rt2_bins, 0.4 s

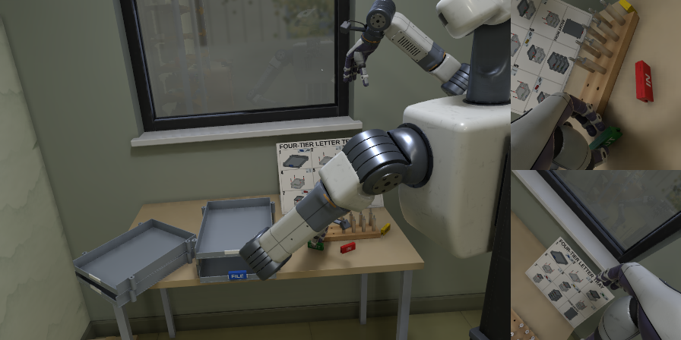R 608 -47 553, 0 0 -100, 100 0 0, 96, tips 15 -12 123, 21 106 124, 4 106 125, -13 107 122, -28 104 102. L 547 134 29, 20 19 -96, -69 72 0, 20, tips 15 -29 124, 24 -63 125, 6 -64 125, -10 -40 66, -21 -39 60. Base. Camera -529 611 761, 90 -24 -36, -28 -96 -8

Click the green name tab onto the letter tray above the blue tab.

0 128 128 128 128 128 128 0 128 128 128 128 128 128 128 128 128 128 128 128 128 128 128 128 128 123 128 128 126 232 128 126 128 128 132 128 128 132 128 128 128 128 128 128 128 128 128 128
